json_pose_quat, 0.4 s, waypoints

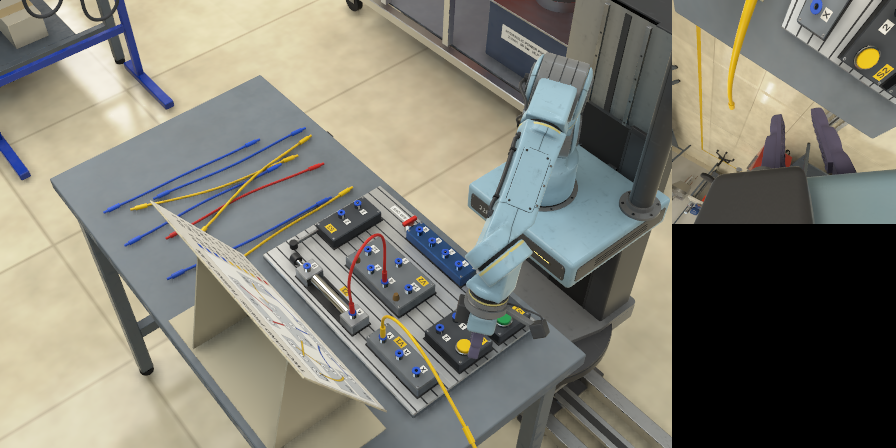R 590 334 191, 27 11 -96, -72 -64 -28, 28. Base. Camera 1202 881 1398, -37 -56 -74, -80 60 -5
{"arm": {"position": [0.590, 0.334, 0.191], "rotation": [0.106, -0.898, 0.414, -0.102], "gripper": 0.028}, "base": [0.000, 0.000, 0.000]}

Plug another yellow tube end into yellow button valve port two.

{"arm": {"position": [0.630, 0.385, 0.198], "rotation": [0.225, -0.792, 0.565, -0.054]}}
